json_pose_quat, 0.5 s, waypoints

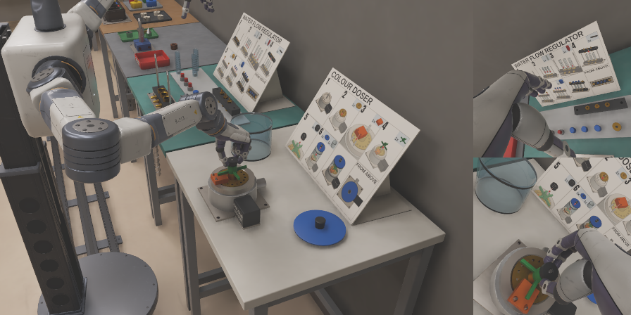R 484 -264 133, -1 1 -100, 93 38 0, 21, tips 14 28 124, 24 64 125, 5 65 125, -10 43 56, -22 42 51. L 478 277 384, 0 0 -100, -86 -52 0, 96, tips 15 12 123, 21 -106 124, 4 -106 125, -13 -107 122, -28 -104 102. Base. Camera 289 -1259 809, 17 82 -55, 98 -21 0
{"right": {"position": [0.484, -0.264, 0.133], "rotation": [0.005, -0.557, -0.830, -0.002], "gripper": 0.021, "thumb": [0.014, 0.028, 0.124], "index": [0.024, 0.064, 0.125], "middle": [0.005, 0.065, 0.125], "ring": [-0.010, 0.043, 0.056], "little": [-0.022, 0.042, 0.051]}, "left": {"position": [0.478, 0.277, 0.384], "rotation": [0.001, 0.871, -0.491, -0.001], "gripper": 0.096, "thumb": [0.015, 0.012, 0.123], "index": [0.021, -0.106, 0.124], "middle": [0.004, -0.106, 0.125], "ring": [-0.013, -0.107, 0.122], "little": [-0.028, -0.104, 0.102]}, "base": [0.000, 0.000, 0.000]}

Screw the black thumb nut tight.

{"right": {"rotation": [0.001, -0.873, -0.487, -0.003], "gripper": 0.007, "thumb": [0.017, 0.043, 0.120], "index": [0.023, 0.056, 0.123], "middle": [0.005, 0.058, 0.123], "ring": [-0.011, 0.043, 0.056], "little": [-0.021, 0.041, 0.052]}}
